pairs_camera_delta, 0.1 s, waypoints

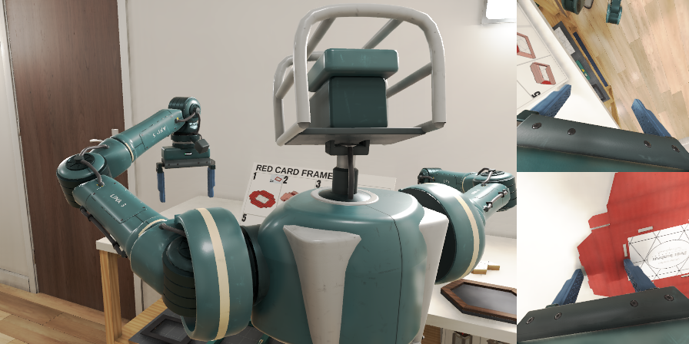R 538 220 1274, -2 97 23, -81 -15 57, 74. L -178 56 975, -1 98 21, -92 7 -38, 110. Base. Camera 1287, 1 -98 -21

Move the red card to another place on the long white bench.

R: position x=+0 y=+14 z=+4 rotation rx=-1.0 ry=+0.1 rz=-0.8 grip=-8 | L: position x=+1 y=+1 z=+3 rotation rx=-0.2 ry=+0.0 rz=+0.1 | base forward=+0 left=+0 turn_left=+0.1
